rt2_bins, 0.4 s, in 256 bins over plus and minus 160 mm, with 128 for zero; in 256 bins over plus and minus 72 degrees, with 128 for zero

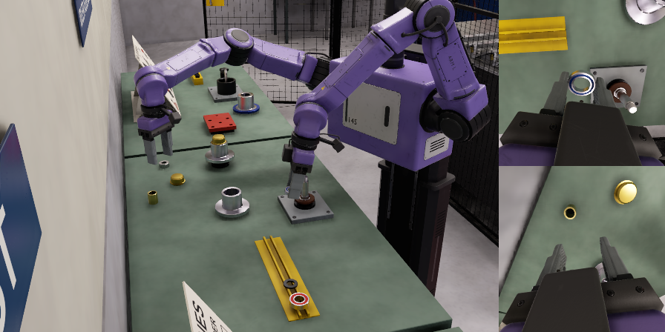R 623 -324 151, 0 0 -100, -94 -35 0, 55. L 437 29 120, 17 -12 -98, -61 -79 -1, 41. Base. Camera 1215 911 766, -53 -73 -44, -80 60 -4

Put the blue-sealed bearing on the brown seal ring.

0 128 128 128 128 128 128 106 81 99 135 136 137 110 172 128 128 128
